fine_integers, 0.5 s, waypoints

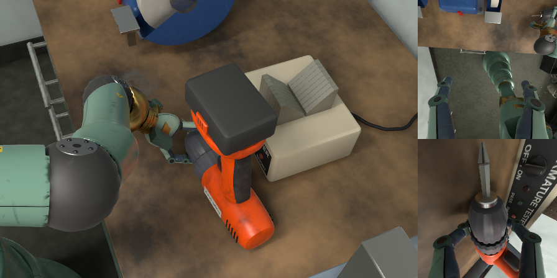R 480 -85 29, 68 -33 -65, 71 11 69, 33, tips 0 -21 96, 0 23 96. L 318 172 330, 0 0 -100, 0 -100 0, 83, tips 0 50 96, 0 -49 97. Camera 299 -494 713, 24 51 -82, 93 -38 4
48034,-8545,2900,16571,16042,3656,3302,0,-2090,9612,0,2302,9630,31780,17216,33016,-31413,3,34,8320,0,4965,9636,0,-4933,9671

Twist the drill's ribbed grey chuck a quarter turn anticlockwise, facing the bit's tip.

48121,-8577,2986,17339,17575,1467,1802,0,619,8281,0,-1434,7595,31734,17229,33023,-31404,4,15,8320,0,4966,9636,0,-4933,9671
